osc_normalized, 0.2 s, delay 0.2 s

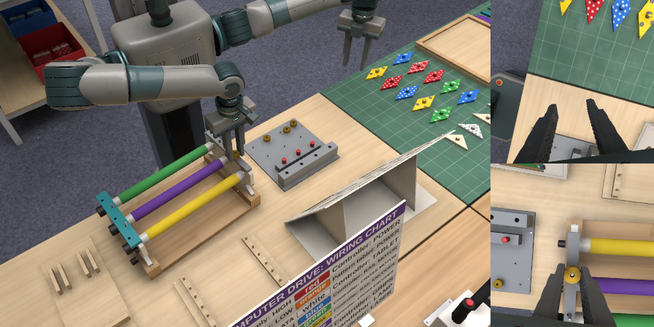R 503 0 1025, 0 0 -100, 7 -100 0, 24. L 397 499 1059, 0 0 -100, 87 50 0, 45. Base. Camera 1224 -318 1902, -58 28 -76, 49 87 -6

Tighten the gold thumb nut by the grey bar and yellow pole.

[0.000, 0.000, 0.000, 0.000, 0.000, 0.000, 0.71, 0.000, 0.000, 0.000, 0.000, 0.000, 0.000, 0.29, 0.000, 0.000, 0.000]
